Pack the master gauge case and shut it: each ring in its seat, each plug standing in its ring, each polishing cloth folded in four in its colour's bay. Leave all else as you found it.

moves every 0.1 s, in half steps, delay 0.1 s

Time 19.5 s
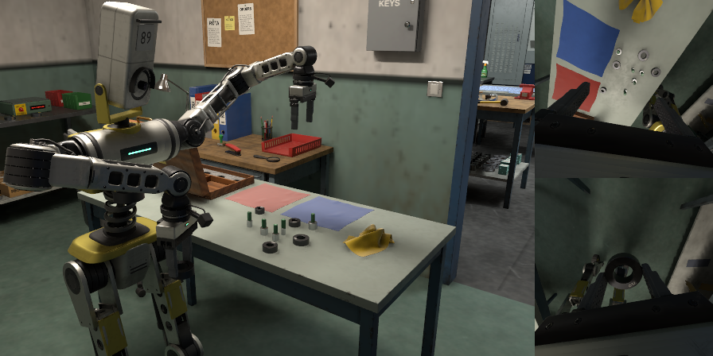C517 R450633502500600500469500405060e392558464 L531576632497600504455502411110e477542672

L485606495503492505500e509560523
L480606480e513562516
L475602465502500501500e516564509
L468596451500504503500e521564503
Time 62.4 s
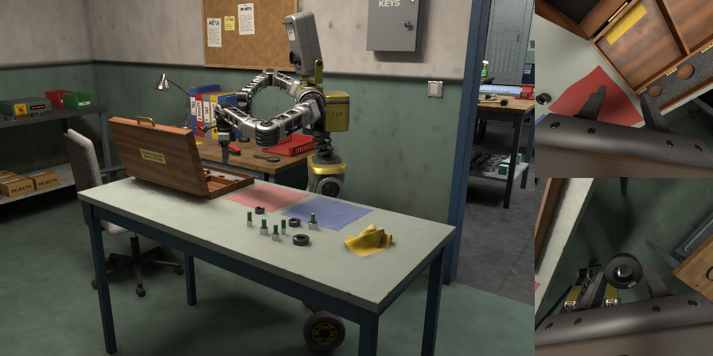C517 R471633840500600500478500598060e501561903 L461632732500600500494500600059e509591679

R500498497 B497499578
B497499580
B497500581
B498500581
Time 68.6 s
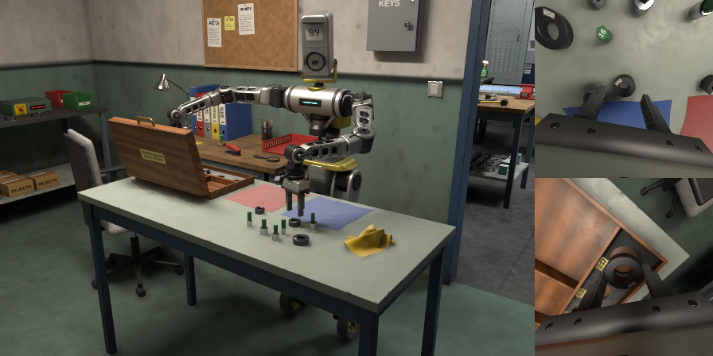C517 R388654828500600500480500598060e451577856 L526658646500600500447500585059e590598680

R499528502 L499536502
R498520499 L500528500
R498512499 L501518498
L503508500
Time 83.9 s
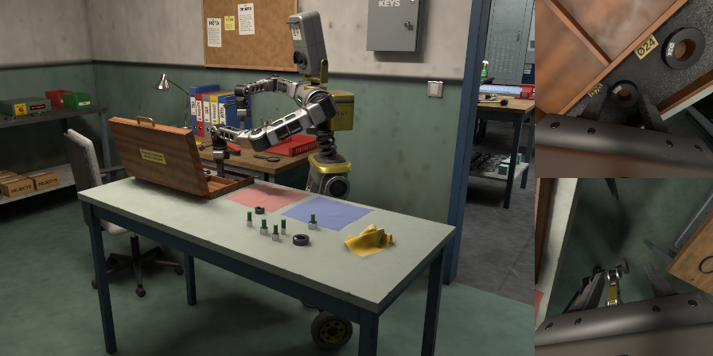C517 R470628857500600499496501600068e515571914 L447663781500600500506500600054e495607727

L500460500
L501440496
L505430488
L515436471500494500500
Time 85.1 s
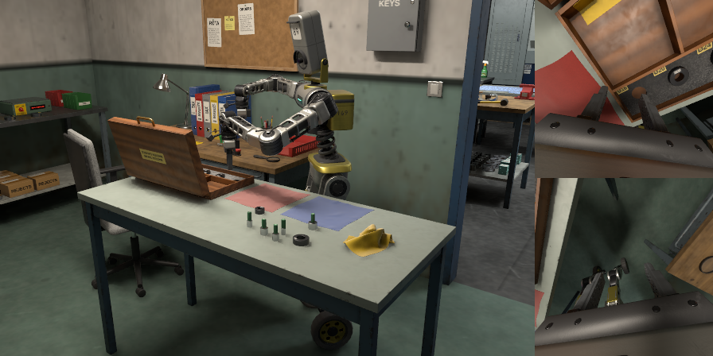C517 R470628857500600499496501600068e515570914 L462644748500600500482500598054e508603694

L540500421500484500500
L540498421498484499500
L539494418498484499500
L538496416498484499500
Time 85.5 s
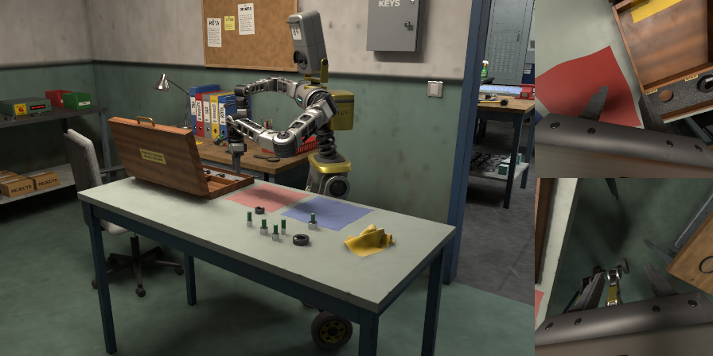C517 R470628857500600499496501600068e515570914 L471643730500600500470500595054e522601680

L536498415500482500500
L535498417501482498500
L534498418500484497500
L534498421498484499500
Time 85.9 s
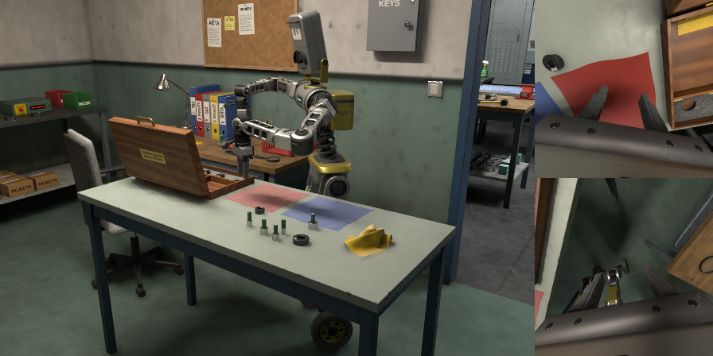C517 R470628857500600499496501600068e515570914 L479642711500600500457500590054e538596670

L534496421500484500500
L535498419500484500500
L535500419500482500500
L535500419500482500500
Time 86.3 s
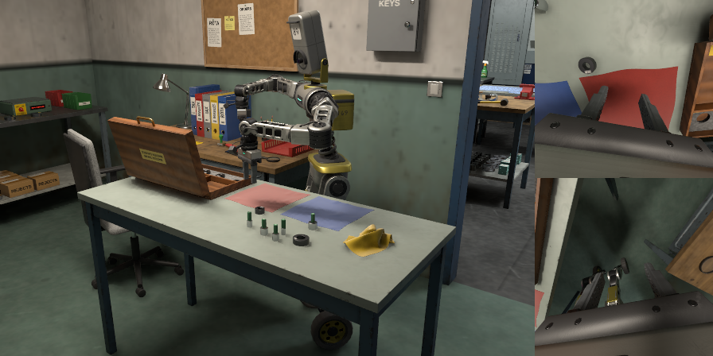C517 R470628857500600499496501600068e515570914 L486642694500600500446500584054e553587665

L537500421498484499500
L533510431498486499500
L527522444500488500500
L519530466
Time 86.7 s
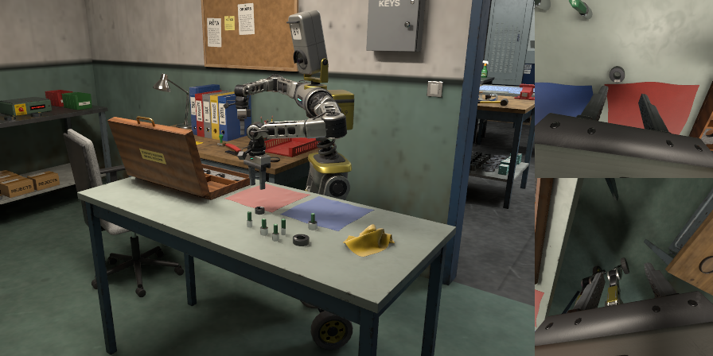C517 R470628857500600499496501600068e515570914 L493644680500600500438500579054e562580663

L508532488500498500500
L501522498
hold
hold
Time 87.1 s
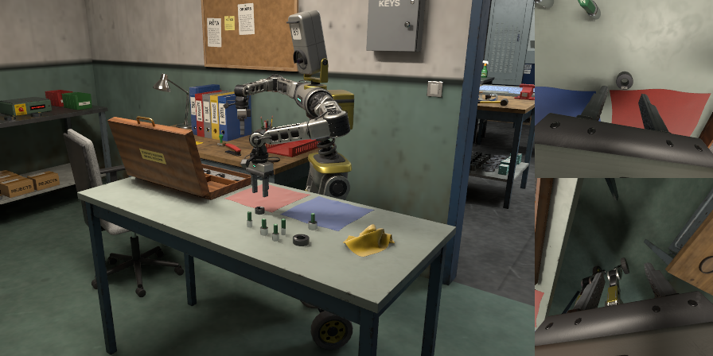C517 R470628857500600499496501600068e515570914 L495649677500600500437500577054e564579663

hold
L497512500
L496526499
L498538499
L497546500
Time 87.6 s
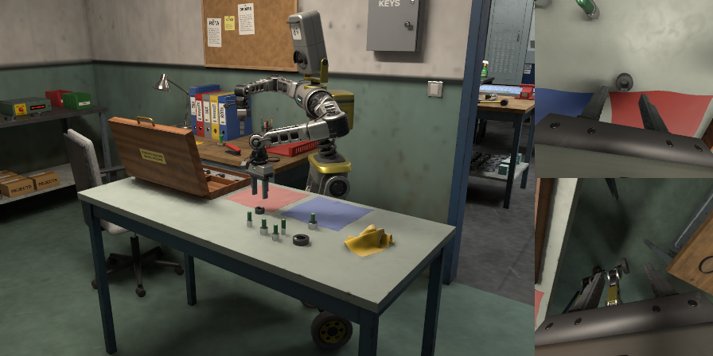C517 R470628857500600499496501600068e515570914 L494652677500600500437500577054e563580663

L497548500
L500546500
L502534501
L502520501
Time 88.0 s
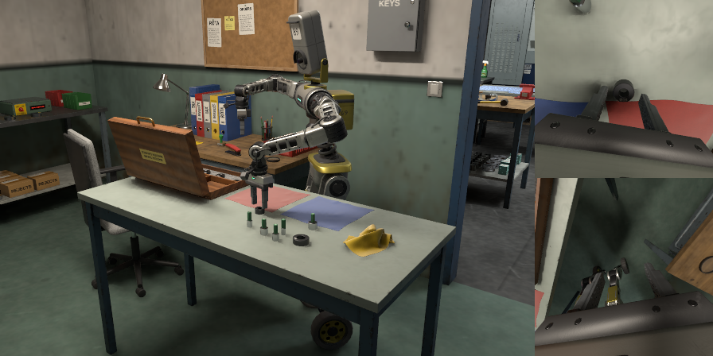C517 R470628857500600499496501600068e515570914 L494663677501600500437500577054e561584664

L502510501
hold
hold
L500500500500498500488
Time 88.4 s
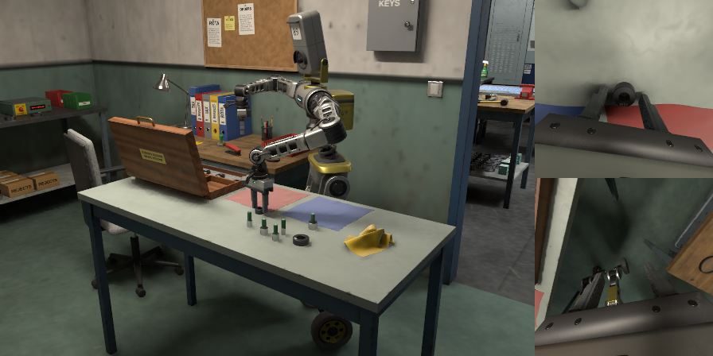C517 R470628857500600499496501600068e515570914 L494665677500600500437500577054e561585664

hold
hold
hold
L499500502500500500460
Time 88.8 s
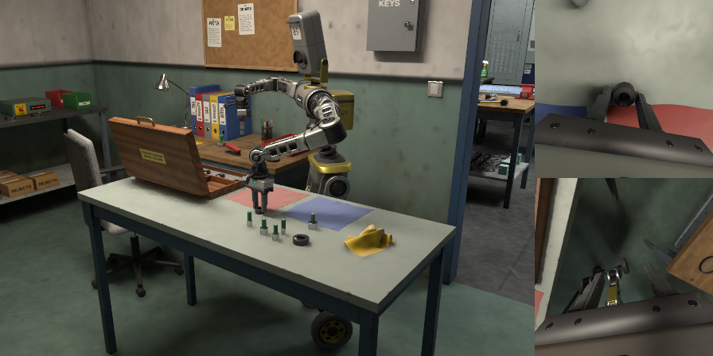C517 R470628857500600499496501600068e515570914 L494665677500600500436500577042e561585664

hold
hold
hold
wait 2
L500478500
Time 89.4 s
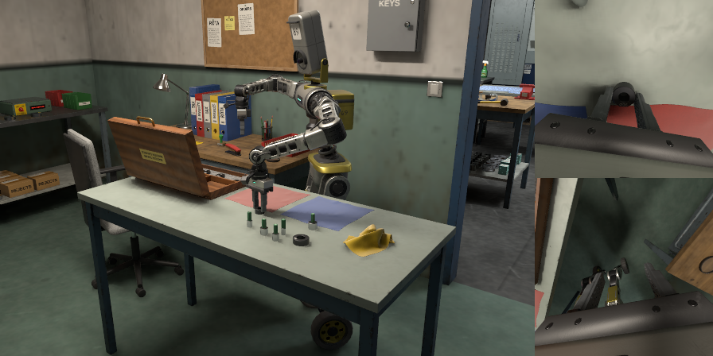C517 R470628857500600499496501600068e515570914 L494665677500600500436500577037e560585664

L500456500
L502438501
L499428507500502500500
L491430526500506500500
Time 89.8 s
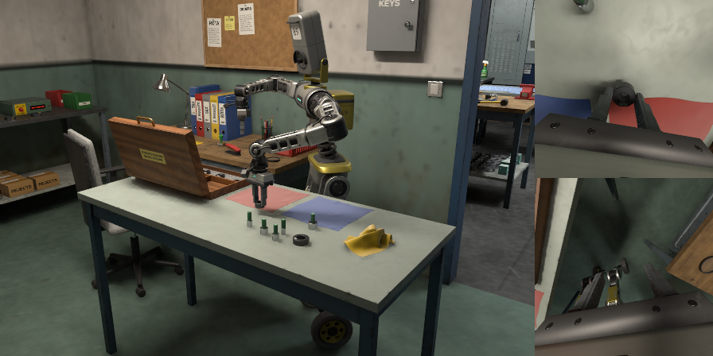C517 R470628857500600499496501600068e515570914 L494655677500600500436500577037e563580663

L482440548500512500500
L477460567500516500500
L473478577500518500500e449532507
L472492581500518500500e441534510
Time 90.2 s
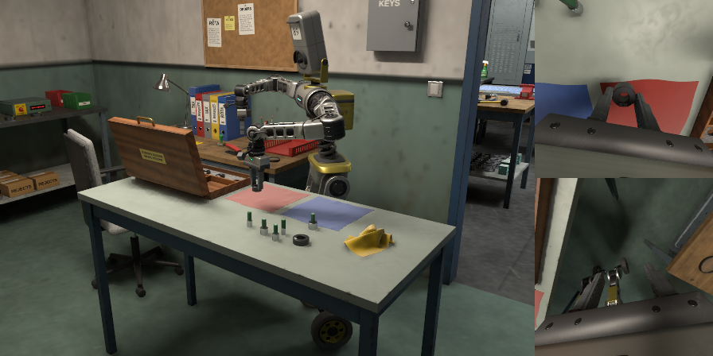C517 R470628857500600499496501600068e515570914 L490643689500600500444500583037e556585664

L472500584500520500500
L472502587500520500500
L471500589500520500500
L471496589502520501500
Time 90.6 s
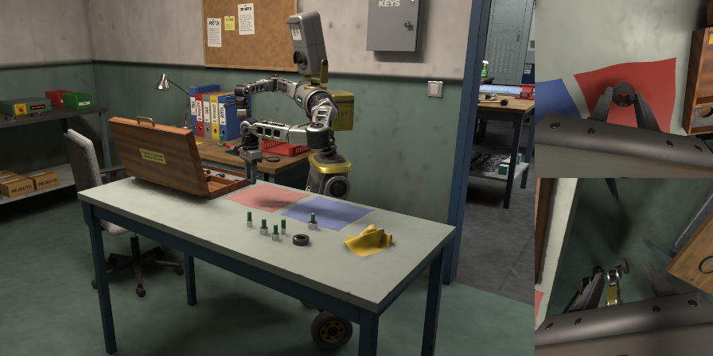C517 R470628857500600499496501600068e515571914 L484643708500600499457501590037e541594668

L471492589502520501500
L471492589500520500500
L472492587500520500500
L475492584500518500500
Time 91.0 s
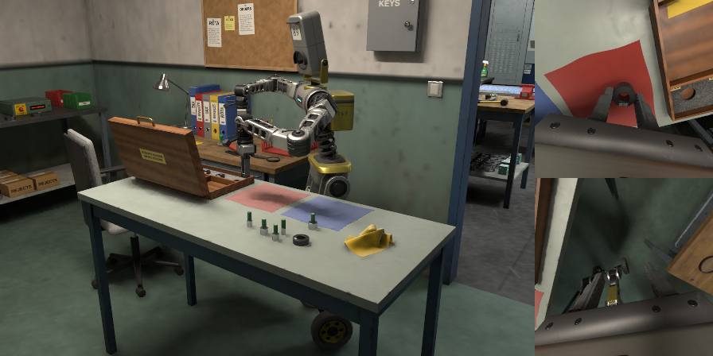C517 R470628857500600499496501600068e515571914 L477642727500600500471500596037e525600678

L478492581500518500500e435498547
L479494582502520501500e437486546
L479494585502520501500e439490553
L477498588500520500500e439484558
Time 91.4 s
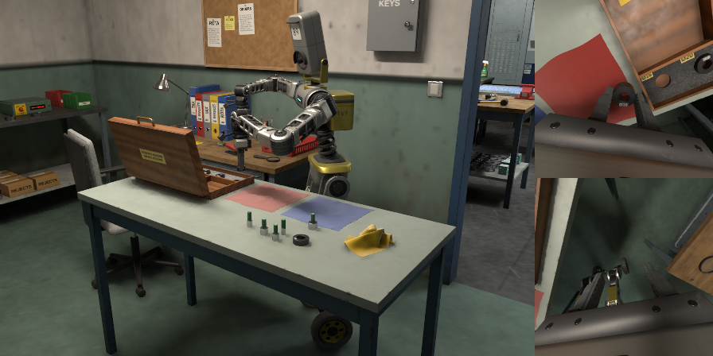C517 R470628857500600499496501600068e515571914 L472641746500600500486500599037e511600689

L475502587500520500500e444484562
L479512574502516501500e458498558
L482520558502512501500
L489526531
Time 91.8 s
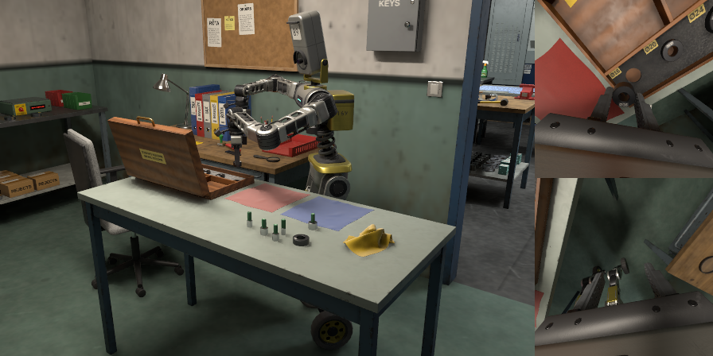C517 R470628858500600499496501600068e515570914 L467642763500600500499500600037e501598702

L499530507500502500500
L501520498
hold
hold
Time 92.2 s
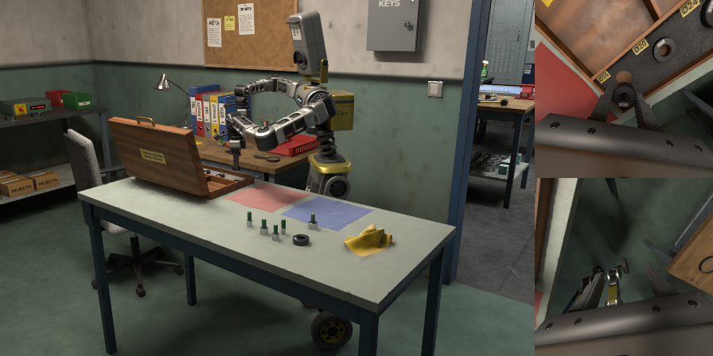C517 R470628857500600499496501600068e515570914 L467647765500600500501500600037e501600703

hold
L498520499
L497542497
L498554499
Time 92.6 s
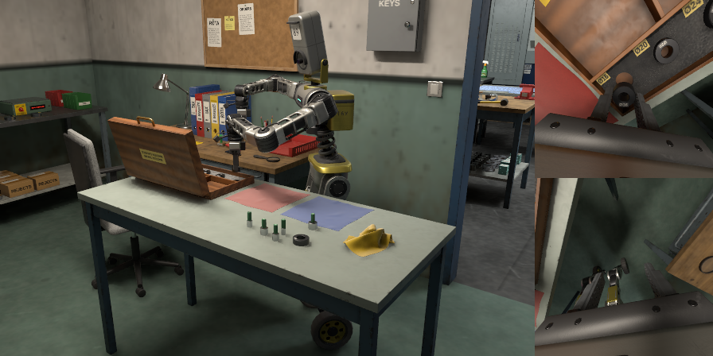C517 R470628857500600499496501600068e515570914 L466652765500600500501500600037e502602703

L500550500
L502532501
hold
hold
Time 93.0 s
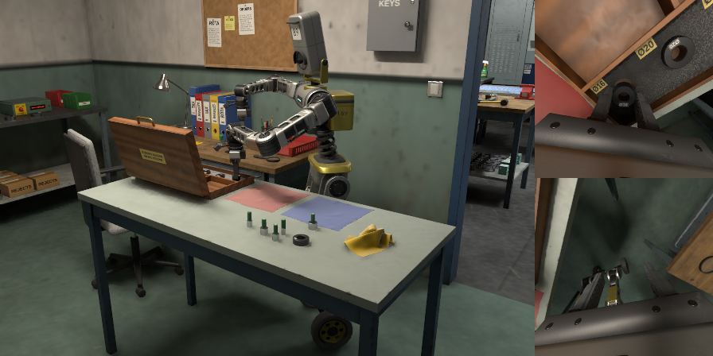C517 R470628857500600499496501600068e515570914 L466659765500600500501500600037e503606703

hold
L497498500
L496500499
L496502499
L497504500
L499506502
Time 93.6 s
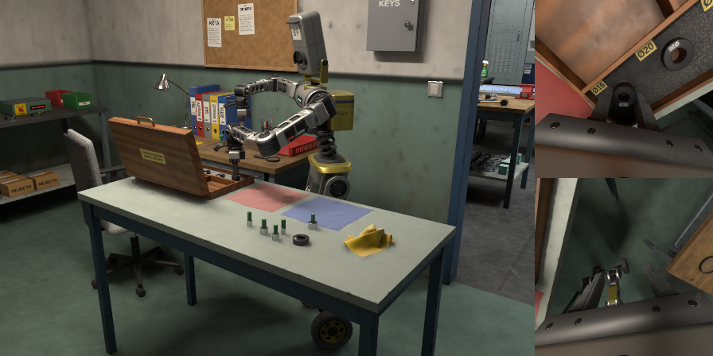C517 R470628857500600499496501600068e515570914 L465659765500600500501500600037e503606703

L500508500
L500508500
L500506500
L500508500
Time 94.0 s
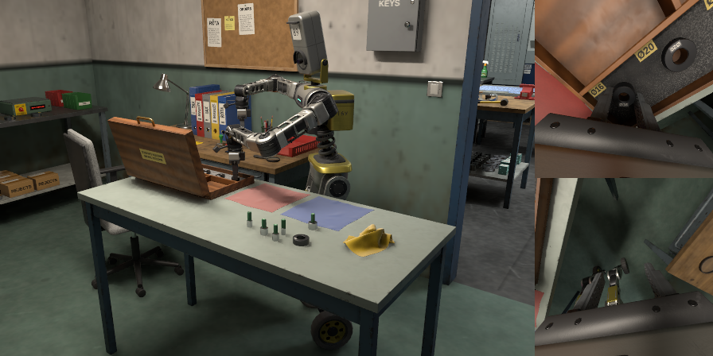C517 R470628857500600499496501600068e515570914 L465661765500600500501500600037e503606704

L497510500
L497500500
L497498500
hold
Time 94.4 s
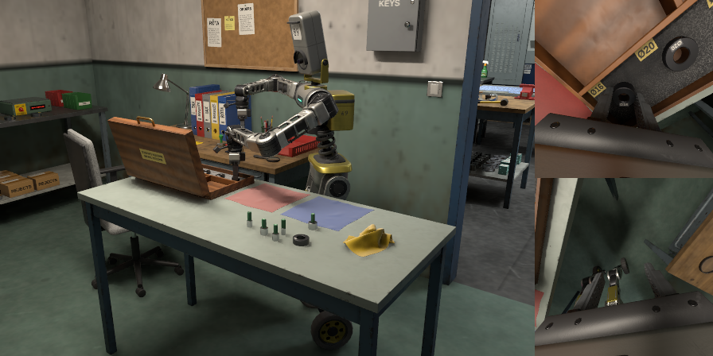C517 R470628857499600499496501600068e515570914 L466661765500600499501501600037e503606704

hold
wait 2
L497498500501500498500
L497496500501500493500
L497496500500500487500
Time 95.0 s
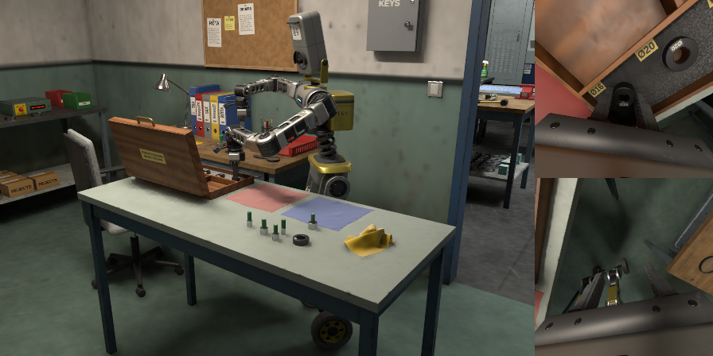C517 R470628857500600499496501600068e515570914 L466661765502600500501500600037e503606705

L497498500502500486500
L497498500502500489500
L497500500501500493500
hold
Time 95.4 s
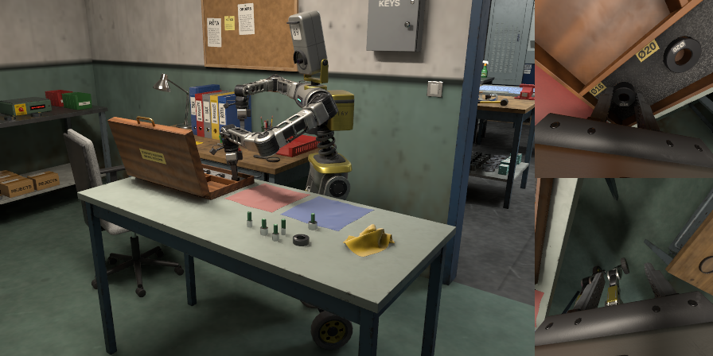C517 R470628857500600499496501600068e515570914 L465661765512599501501499600037e501606707

L498504499
L498508499
L498510499
L500500500
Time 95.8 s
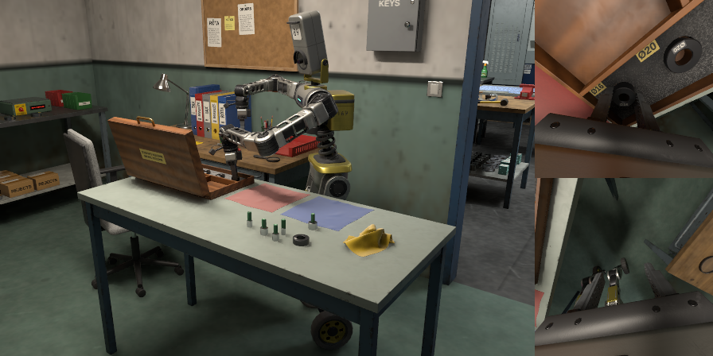C517 R470628857499600499496501600068e515570914 L465661765512599501501499600037e501606707

hold
hold
L500500500
hold
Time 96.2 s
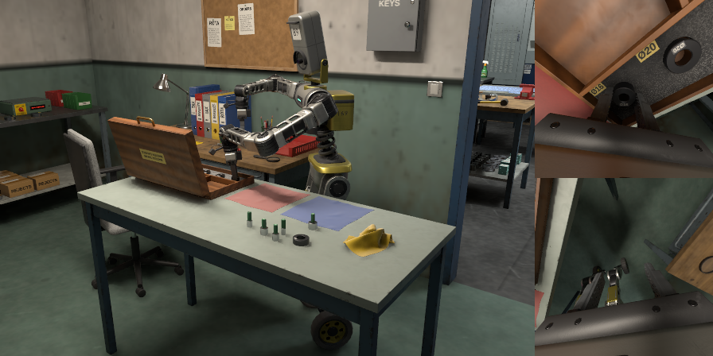C517 R470628857500600499496501600068e515571914 L465661765512599501501499600037e501606707

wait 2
L501500498
L504500498
hold
L503500500
L502502501
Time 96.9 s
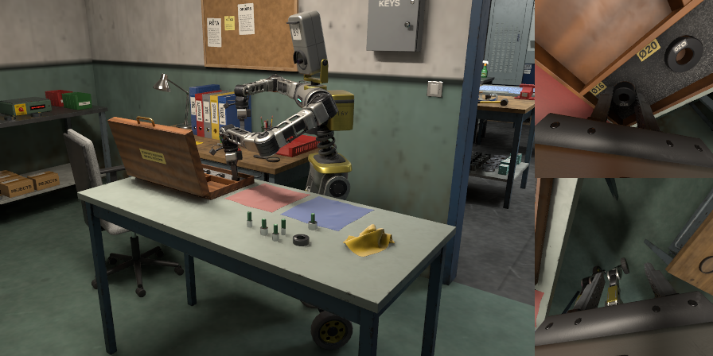C517 R470628857500600499496501600068e515570914 L466661765512599501501499600037e502606706

L500506500
L500506500
L500506500
L500506500
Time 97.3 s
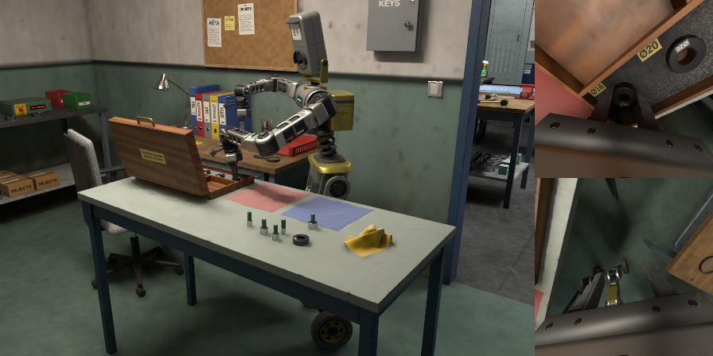C517 R470628857500600499496501600068e515570914 L466662765512599501501499600037e502607707

L500506500
L498506499
L498506499
L499510502
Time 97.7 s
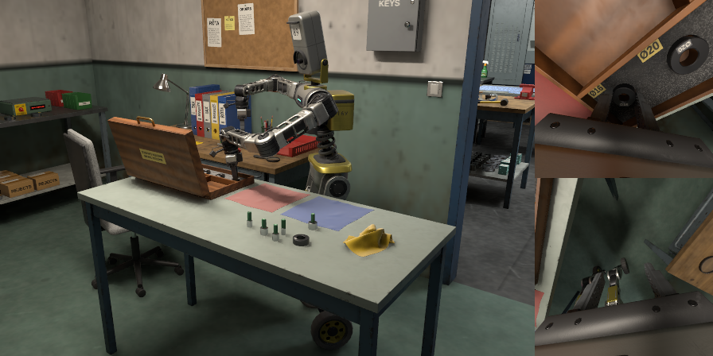C517 R470628857499600499496501600068e515570914 L466663765512599501501499600037e502607707

L500500500500500500500
hold
hold
hold
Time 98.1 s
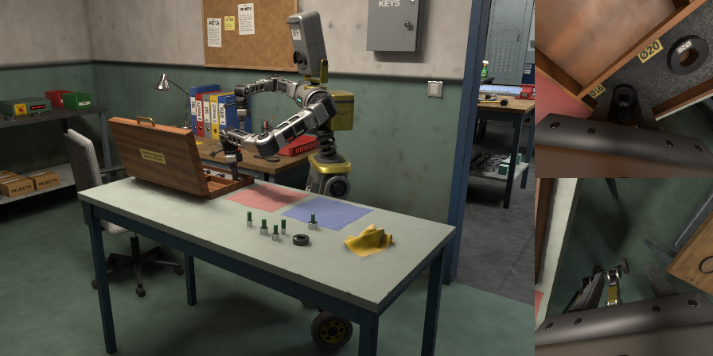C517 R470628857500600499496501600068e515571914 L466663765512599501501499600037e502607707

hold
hold
L500500500500500500514
L500500500500500500511
hold
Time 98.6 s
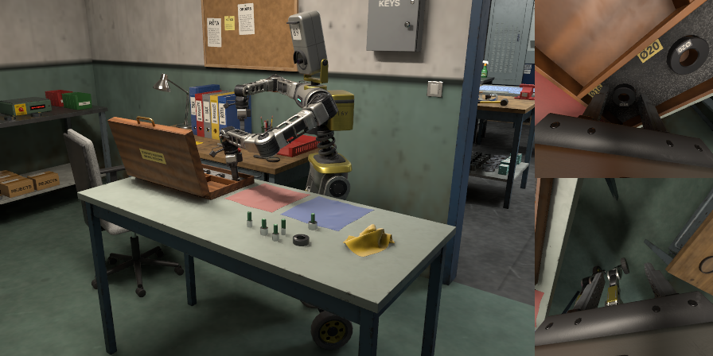C517 R470628857500600499496501600068e515570914 L466663765512599501501499600048e502607707

hold
hold
L498488499
L498468499
L501446496
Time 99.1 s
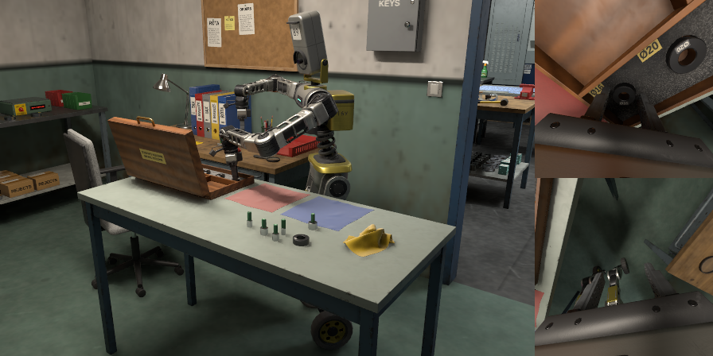C517 R470628857500600499496501600068e515570914 L466660765512599501501499600048e502606706

L502430491500498500500
L509432474500494500500
L519448453500490500500
L526468433499486502500
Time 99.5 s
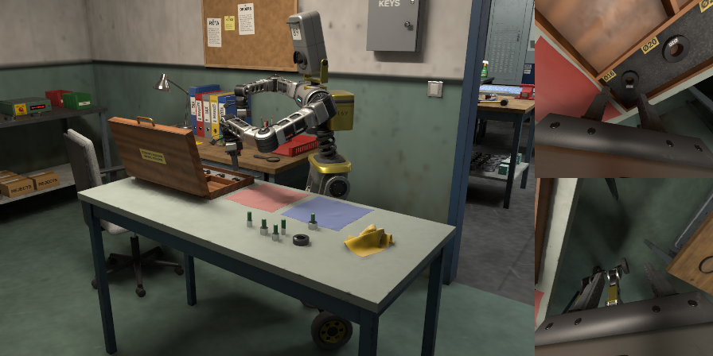C517 R470628858500600499496501600068e515570914 L468646759512599502497499600048e503601700

L531484424499482502500
L534494421497482500500
L534498421497482500500
L533500422500482500500e559484440
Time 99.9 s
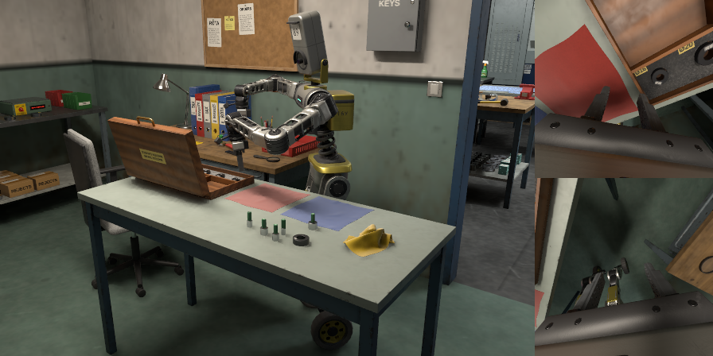C517 R470628857500600499496501600068e515570914 L475644742510599502483500599048e514599686

L530500423500482500500e562480443
L531498421499482502500
L534496421497482500500
L535498419497482500500
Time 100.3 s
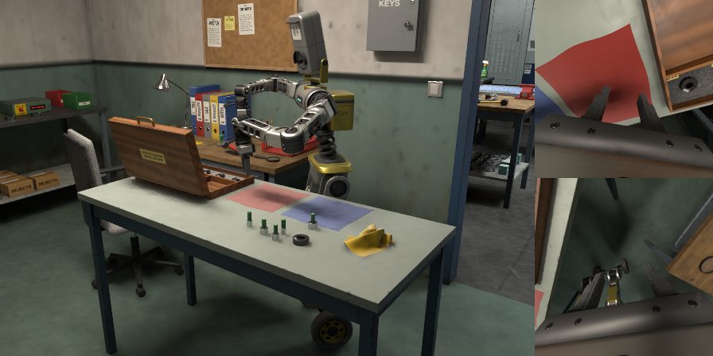C517 R470628857500600499496501600068e515570914 L482643725509600502470501595048e529595674

L534500421499482502500
L535498419499482502500
L538496416499482502523
L535498417499482502500
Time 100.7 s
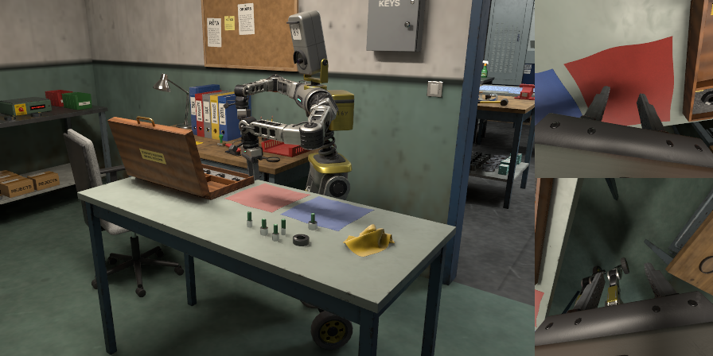C517 R470628857500600499496501600068e515570914 L490643707507600502457501590058e547588666

L531500421499482502500
L528500421497482500500
L531498418497482500500
L534498418499482502500
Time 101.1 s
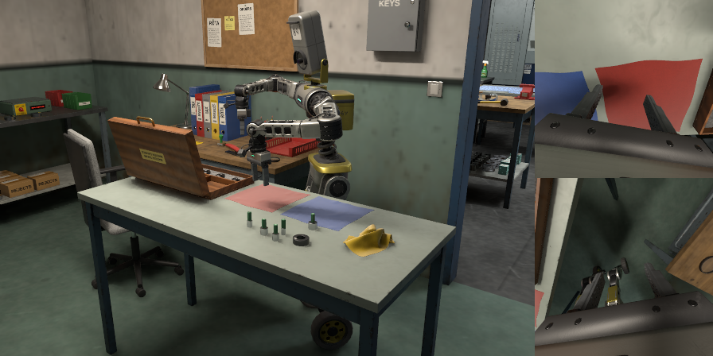C517 R470628857500600499496501600068e515570914 L496643691506600502446502584071e558582664

L538498419499482502500
L537500421499482502500
L532500420499482502500
L531500418499482502500
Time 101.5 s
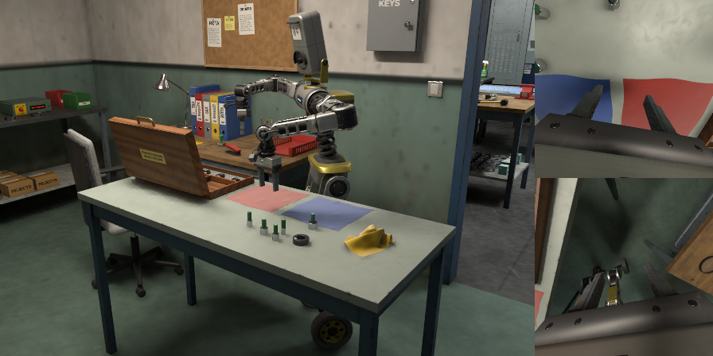C517 R470628857500600499496501600068e515570914 L505642671504600502434501575071e573571664

L532500420499482502500
L532498420499482502500e526488507
L531498418497482500500
L530500420497482500500
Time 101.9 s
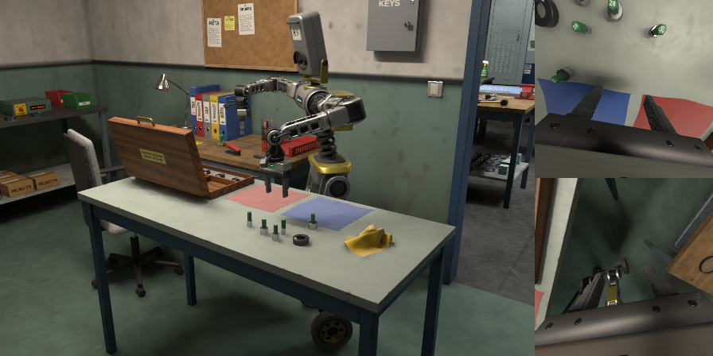C517 R470628857500600499496501600068e515571914 L512642653503600502424501565071e578567666

L533504422499482502500
L534504424499482502500
L537500421499482502500
L534498418499482502500
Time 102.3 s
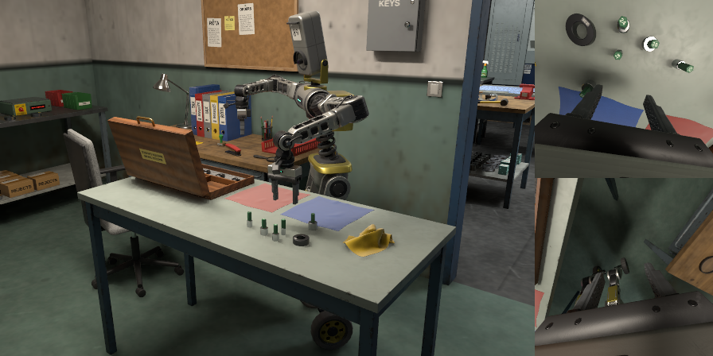C517 R470628857500600499496501600068e515571914 L520642636502600502416501554071e580566666

L532500420497482500500
L532502420497482500500
L534500418497482503500
L530506425499484502500
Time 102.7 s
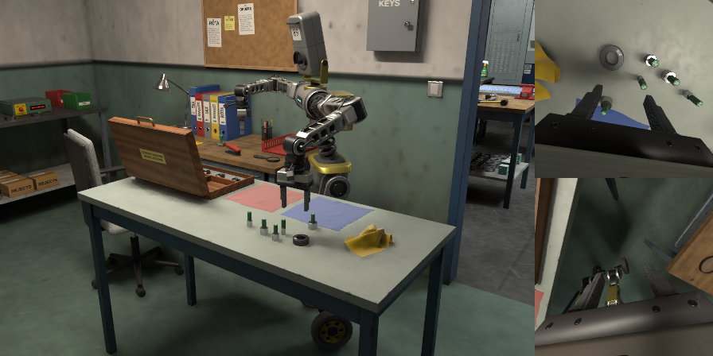C517 R470628857500600499496501600068e515571914 L527642618500600501409500541071e577568665

L524518439497486500500
L514530462497492500500
L506534484
L501526496
